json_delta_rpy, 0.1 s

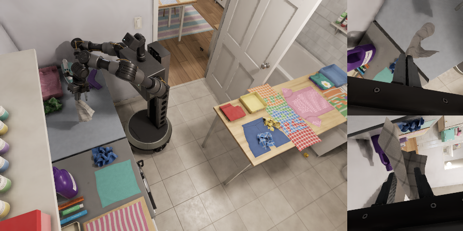R 521 -94 1020, 34 93 -17, -94 34 0, 34. L 572 60 1227, 38 0 -93, -89 -26 -37, 2. Base. Camera 675 984 2238, -42 -38 -83, -77 64 9

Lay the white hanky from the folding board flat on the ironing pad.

{"right": {"position": {"x": 0.5, "y": 2.1, "z": -0.9}, "rotation": {"roll": 0.0, "pitch": 0.1, "yaw": -0.6}}, "left": {"position": {"x": 1.9, "y": -0.6, "z": -0.8}, "rotation": {"roll": -1.2, "pitch": 0.0, "yaw": 2.3}, "grip": 0.03}}
